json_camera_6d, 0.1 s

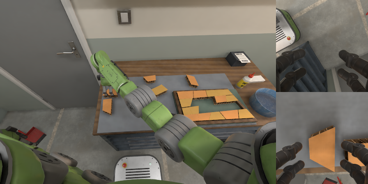R -187 -18 786, 0 55 83, 2 83 -55, 65, tips 18 -41 147, 18 40 147, -18 40 146, -18 -40 146. L -533 249 552, 0 55 83, -90 -37 25, 56, tips 18 36 146, 18 -36 146, -18 -36 147, -18 37 147. Base. Head -3 56. Camera 717, 0 -56 -83
{"right": {"position": [-0.187, -0.018, 0.786], "rotation": [1.000, -0.016, 0.016, 0.022, 0.832, -0.555], "gripper": 0.065, "thumb": [0.018, -0.041, 0.147], "index": [0.018, 0.040, 0.147], "middle": [-0.018, 0.040, 0.146], "ring": [-0.018, -0.040, 0.146]}, "left": {"position": [-0.533, 0.249, 0.552], "rotation": [-0.444, 0.746, -0.496, -0.896, -0.369, 0.246], "gripper": 0.056, "thumb": [0.018, 0.036, 0.146], "index": [0.018, -0.036, 0.146], "middle": [-0.018, -0.036, 0.147], "ring": [-0.018, 0.037, 0.147]}, "base": [0.000, 0.000, 0.000], "head": [-0.046, 0.980]}

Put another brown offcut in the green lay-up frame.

{"right": {"position": [-0.186, -0.015, 0.791], "rotation": [1.000, -0.016, 0.015, 0.022, 0.832, -0.555], "gripper": 0.065, "thumb": [0.018, -0.041, 0.147], "index": [0.018, 0.041, 0.147], "middle": [-0.018, 0.041, 0.146], "ring": [-0.018, -0.041, 0.147]}, "left": {"position": [-0.533, 0.249, 0.553], "rotation": [-0.444, 0.746, -0.496, -0.896, -0.370, 0.245], "gripper": 0.056, "thumb": [0.018, 0.035, 0.147], "index": [0.018, -0.037, 0.146], "middle": [-0.018, -0.036, 0.147], "ring": [-0.018, 0.037, 0.147]}, "base": [0.000, 0.000, 0.000], "head": [-0.045, 0.979]}
